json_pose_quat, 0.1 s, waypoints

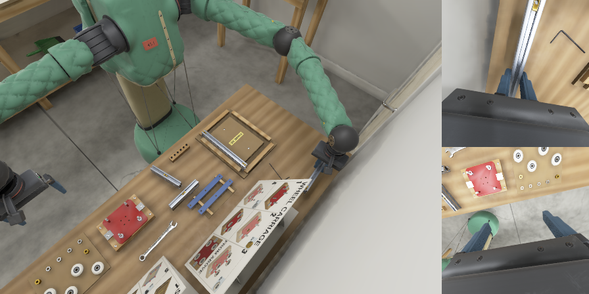R 522 -719 277, 0 0 -100, 0 -100 0, 110. L 1027 33 78, 0 0 -100, -100 -7 0, 20. Base. Camera 1018 -549 974, -32 37 -87, 74 67 2
{"right": {"position": [0.522, -0.719, 0.277], "rotation": [0.000, -1.000, 0.000, 0.001], "gripper": 0.110}, "left": {"position": [1.027, 0.033, 0.078], "rotation": [0.000, 0.732, -0.682, 0.001], "gripper": 0.020}, "base": [0.000, 0.000, 0.000]}

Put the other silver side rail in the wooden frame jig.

{"right": {"position": [0.522, -0.718, 0.277], "rotation": [0.000, -1.000, 0.000, 0.000]}, "left": {"position": [1.026, 0.032, 0.102], "rotation": [0.001, 0.729, -0.685, 0.002], "gripper": 0.012}, "base": [0.000, -0.001, 0.000]}
